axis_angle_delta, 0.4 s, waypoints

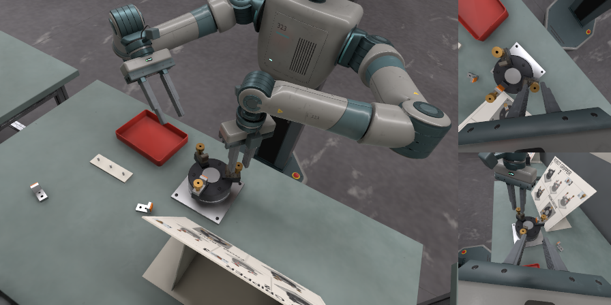R 613 -142 226, 22 70 -67, 95 -30 0, 44. L 587 71 149, 0 0 -100, -83 55 0, 33. Base. Camera 1063 237 805, -58 -25 -77, -52 84 12

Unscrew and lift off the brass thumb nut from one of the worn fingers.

right position: 0.0 0.0 0.0; rotation: -1.00 0.00 0.04 0.1
left position: -0.1 0.0 -0.1; rotation: 0.00 0.00 -1.00 60.7
base: 0.0 0.0 0.0
